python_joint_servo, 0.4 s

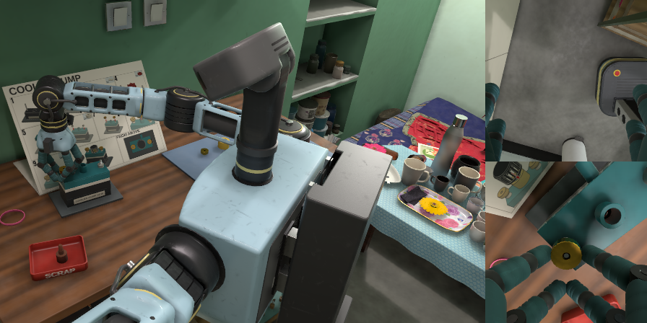R joints 87 11 -79 50 -100 96 16, 602 -94 115, 0 0 -100, -93 -37 0, 23, tips 19 -19 131, 19 20 131, -19 7 132, -19 -7 132. L joints 30 119 -26 111 -64 88 -83, 337 472 221, 0 0 -100, 0 -100 0, 112, tips 19 66 131, 19 -66 131, -19 -66 131, -19 66 131. Torso joints 631. Base. Camera -160 576 811, 32 -78 -55, -89 -44 11
right.servo_j([1.515, 0.186, -1.373, 0.866, -1.739, 1.678, 0.286])
right.gripper.move(0.023)
right.move_thumb(0.019, -0.019, 0.131)
right.move_index(0.019, 0.020, 0.131)
right.move_middle(-0.019, 0.007, 0.132)
right.move_ring(-0.019, -0.007, 0.132)
left.servo_j([0.532, 2.082, -0.446, 1.939, -1.112, 1.542, -1.455])
left.gripper.move(0.112)
left.move_thumb(0.019, 0.066, 0.131)
left.move_index(0.019, -0.066, 0.131)
left.move_middle(-0.019, -0.066, 0.131)
left.move_ring(-0.019, 0.066, 0.131)
torso.move(0.631)
base.move(0.000, 0.000, 0.000)

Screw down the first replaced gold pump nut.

right.servo_j([1.523, 0.138, -1.370, 0.780, -1.753, 1.677, 0.575])
right.gripper.move(0.005)
right.move_thumb(0.019, -0.008, 0.127)
right.move_index(0.019, 0.003, 0.124)
right.move_middle(-0.019, -0.011, 0.122)
right.move_ring(-0.019, 0.011, 0.122)
